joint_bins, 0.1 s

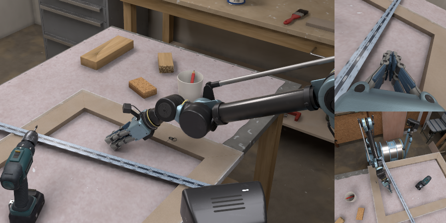R joints -94 19 119 18 43 -25, 148 829 30, -27 71 -65, 94 35 0, 2. Camera -874 -54 1044, 69 46 -55, 56 -83 1

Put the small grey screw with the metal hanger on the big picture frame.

128 128 128 128 128 128 1
